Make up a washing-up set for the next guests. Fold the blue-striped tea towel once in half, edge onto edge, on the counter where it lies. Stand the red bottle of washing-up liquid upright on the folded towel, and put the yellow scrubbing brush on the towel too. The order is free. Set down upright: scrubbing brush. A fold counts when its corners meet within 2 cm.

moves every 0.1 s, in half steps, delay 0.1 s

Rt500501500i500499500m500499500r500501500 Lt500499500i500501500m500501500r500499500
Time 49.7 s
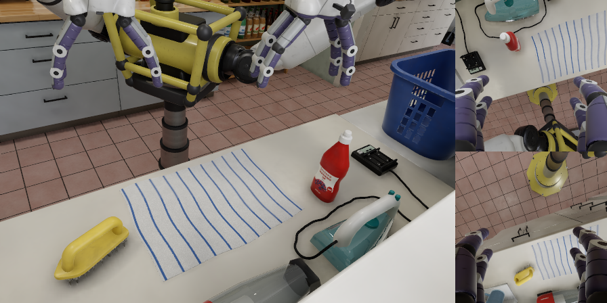C538 R435594436500600500596500527202t529383735i529616735m471616735r471384735e350542511 L556581438500600500404500473201t529617735i529383735m471383735r471617735e629532524

R507504498498498499500t500512500i500488500m500488500r500512500 L496506493t500488500i500512500m500512500r500488500
R518510495494498498500 L491514481500498500500
R532518490491496495500t500510499i500489499m500489499r500511499 L483528464500494500500t500490500i500511500m500511500r500489500
R543524489487492494500t500506499i500490499m500490499r500510499 L475536451500492500500t500494500i500511500m500511500r500489500
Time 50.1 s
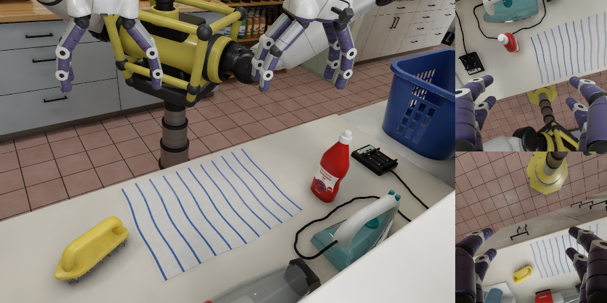C538 R438595435501600497596500528184t529395735i529605735m471605735r471395735e350542511 L555583435500600500404500472184t529605735i529395735m471395735r471605735e628532522

R549528487484490491500t500505500i500489500m500489500r500511500 L471542444500494500500t500495500i500511500m500511500r500489500
R552528486482492491500t500506500i500488500m500488500r500512500 L469544443498494499500t500495500i500511500m500511500r500489500e493506438
R552528486482492491500t500508500i500488500m500488500r500512500 L469544441498492501500t500493500i500511500m500511500r500489500e501518432
R552530486484490489500t500508500i500488500m500488500r500512500 L473544442497492503500t500492500i500511500m500511500r500489500
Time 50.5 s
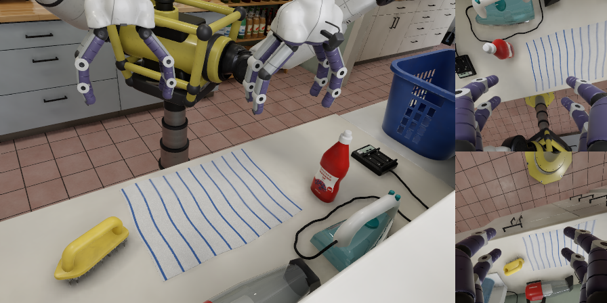C538 R450602431506599485594500535158t529405734i529589734m471589734r471411734e350544510 L548593422501600501406502466160t529596735i529410735m471410735r471590735e624530507

R551530488484490489500t500508500i500488500m500488500r500512500 L471542442497492503500t500492500i500511500m500511500r500489500
R549530487482490489500t500509500i500488500m500488500r500512500 L469540443498494501500t500492500i500511500m500511500r500489500
R552528486482490489500t500509500i500488500m500488500r500512500 L471542444498494501500t500491500i500511500m500511500r500489500e486506448
R552528486482492489500t500510500i500488500m500488500r500512500 L471544444495492503500t500491500i500511500m500511500r500489500e499524439
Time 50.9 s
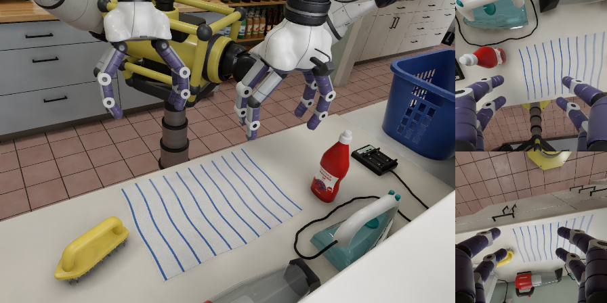C538 R460608428512596475591499541135t529415734i529576734m471576734r471424734e350546508 L542601411501600502408502461139t529587735i529422735m471422735r471578735e619529499

R552530486484492489500t500510500i500488500m500488500r500512500 L473544442495492503500t500490500i500512500m500512500r500488500e493518446
R551532488484490489500t500510500i500488500m500488500r500512500 L469542443495494503500t500490500i500512500m500512500r500488500
R548532487482490489500t500510500i500488500m500488500r500512500 L469542443498494501500t500490500i500512500m500512500r500488500
R549532487482490489500t500511500i500488500m500488500r500512500 L471542444498492501500t500491500i500512500m500512500r500488500
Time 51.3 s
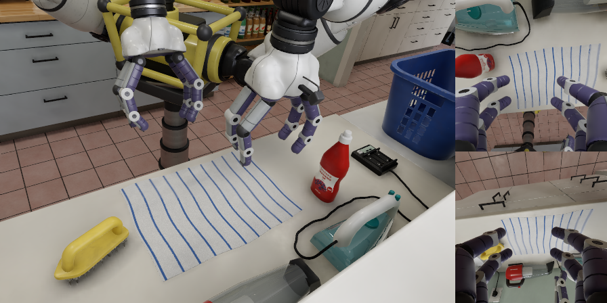C538 R472614424519592465588499547108t529427734i529561734m471561734r471439734e351548506 L535611398501600501410501456111t529574735i529437735m471437735r471563735e615530486

R549534489484492489500t500512500i500488500m500488500r500512500 L472544444495492503500t500489500i500512500m500512500r500488500e485516452
R547538489484492489500t500512500i500489500m500489500r500511500 L472546446495494503500t500489500i500512500m500512500r500488500e498532443
R543542488484492489500t500512500i500495500m500495500r500505500 L475552449495494503500t500488500i500505500m500505500r500495500e492526450
R538546490484492489500t500512500i500496500m500496500r500504500 L477556452497494503500t500488500i500506500m500506500r500494500
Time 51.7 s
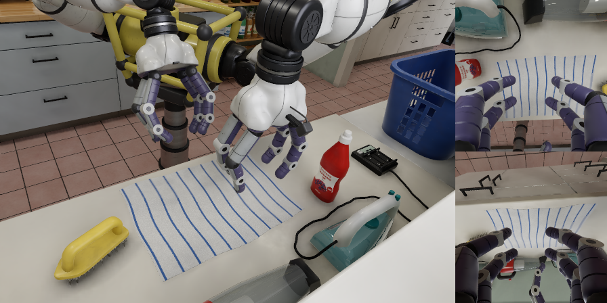C538 R483622421527586456585500552078t529443734i529547735m471547735r471453735e352551504 L529621386501600502413502451083t529560735i529451735m471451735r471549735e609532473

R531550494486494492500t500506500i500499500m500499500r500501500 L479558457498494501500t500488500
R528554496488496492500t500506499i500487498m500487498r500513498 L482562461496494501500t500497499i500507499m500507499r500493499
R521560498490496491500t500505500i500499500m500499500r500501500 L485568466495494503500t500489497i500519495m500519495r500480495
R513564499492498491500t500508499i500490498m500490498r500510498 L489570472495496503500t500495499i500506499m500506499r500494499
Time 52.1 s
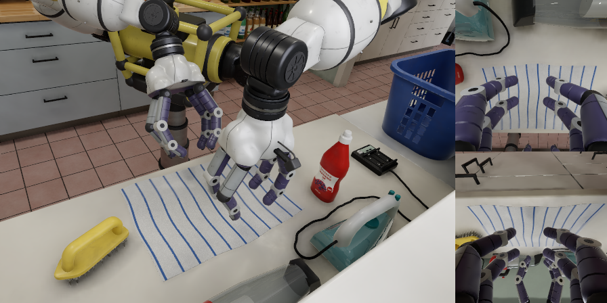C538 R490633419533580449583501555061t529453734i529540734m471540734r471460734e352555502 L525635377501600502415502447066t529549734i529457734m471457734r471543734e602535463

R508556500493498494500t500502501i500505501m500505501r500495501 L492564479t500488498i500511497m500511497r500489497
R508548502495498496500 L492554483498498501500t500502502i500489503m500489503r500511503
R505534504497500497500 L495538488498496501500i500490502m500490502
R501524502497500497500 L496526491
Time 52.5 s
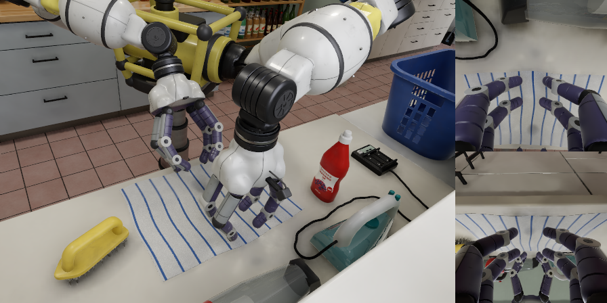C538 R493645418536576446583500556061t529456735i529543734m471543734r471457734e351560499 L523649372501600501417502444057t529543735i529460734m471460734r471540734e599538456

R502512501 L499512496t500501500
R500506500i500501500m500501500r500499500 L500504500
hold
hold
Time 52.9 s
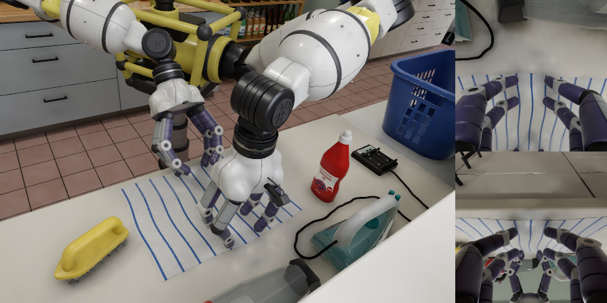C538 R493647419537575445583500556062t529456735i529544735m471544735r471456734e351561498 L523651371501600501417501444062t529544735i529456734m471456734r471544735e599539456

hold
R500506500 L500506500
R500516500 L497516503
R500518500 L497518503
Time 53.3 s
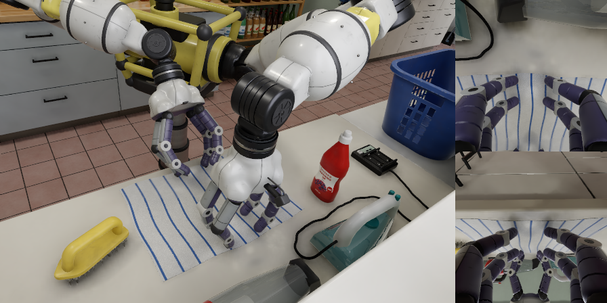C538 R493648419537575445583500556062t529456735i529544735m471544735r471456734e351562498 L523652372500600500417501444062t529544735i529456734m471456734r471544735e600539456

R500512500 L499512502
hold
R500508500 L500508500500500500500r500502500
L500506500
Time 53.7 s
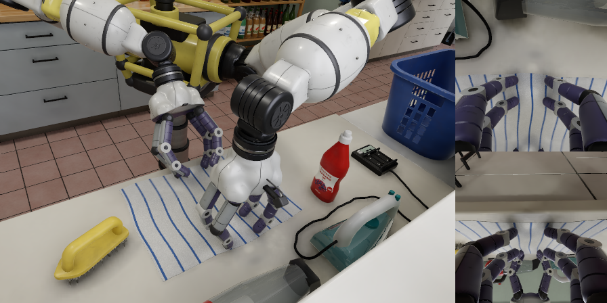C538 R493649419537575445583500556062t529456735i529544734m471544735r471456734e351562498 L522653372500600500417500444062t529544735i529456734m471456734r471543734e600540456

R500506500 Li500499500
Rt500499499i500501501 Lm500498501r500502501
hold
hold
Li500499501
